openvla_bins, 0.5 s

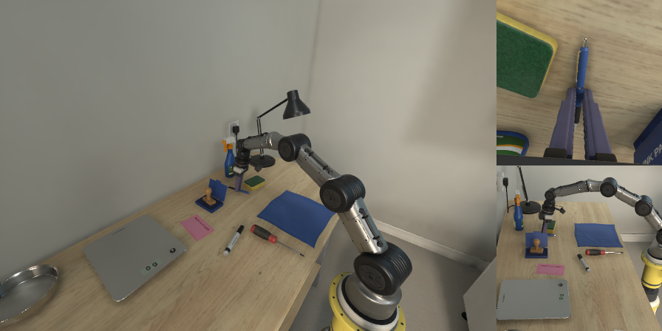R -50 113 970, -15 84 52, -48 40 -78, 9. Camera 556, 0 -89 -45

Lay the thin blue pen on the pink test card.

121 75 88 128 136 132 0
